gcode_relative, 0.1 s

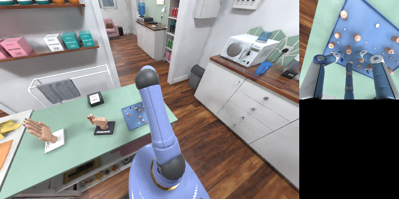R 546 -152 86, -1 1 -100, -1 100 1, 31, tips 0 -24 147, 20 12 147, -21 12 147. Base. Camera 13 116 732, 62 -30 -72, -43 -90 0

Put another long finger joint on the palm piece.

G91 G1 X0.2 Y0.3 Z-2.6 A0.0 B0.0 C0.0 S31.2
